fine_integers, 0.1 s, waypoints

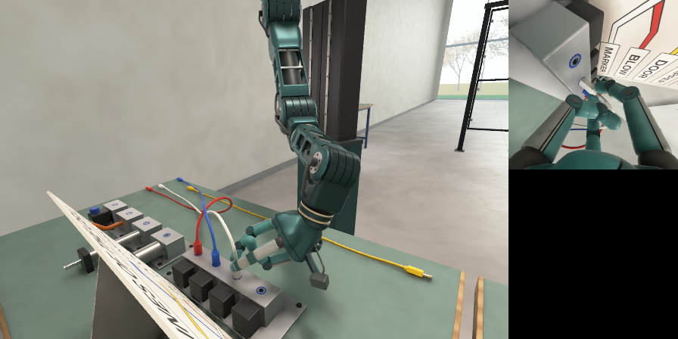R 397 356 79, 79 -36 -49, 44 -21 87, 20, tips 0 29 104, 10 6 152, -11 7 152. Base. Camera 540 733 387, -41 -86 -30, -89 44 -4
39679,35623,7933,18260,11584,6863,1968,0,2941,10389,1021,590,15182,-1144,661,15239,0,0,0

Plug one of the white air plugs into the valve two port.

39679,35623,7733,18223,11845,6656,537,0,2939,10387,-297,-163,14457,330,-224,14322,71,0,4
